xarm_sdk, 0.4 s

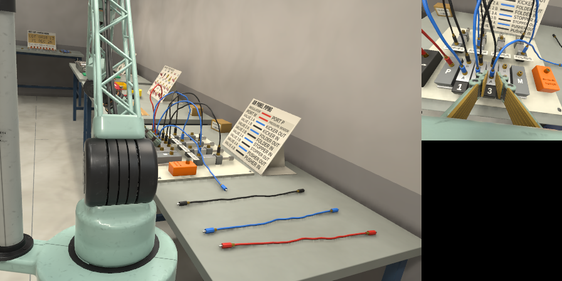R 781 57 86, 34 -65 -68, -88 -47 0, 25. Base. Camera -617 -176 534, 96 -1 -29, 3 -99 13
arm.set_servo_cartesian([780.9, 57.0, 85.6, -179.8, -47.0, -62.3])
arm.set_gripper_position(119)
base.move(0.0, 0.0, 0.0)

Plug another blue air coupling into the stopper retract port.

arm.set_servo_cartesian([763.9, 79.7, 119.6, -179.7, -47.1, -62.7])
base.move(0.1, 0.0, 0.0)
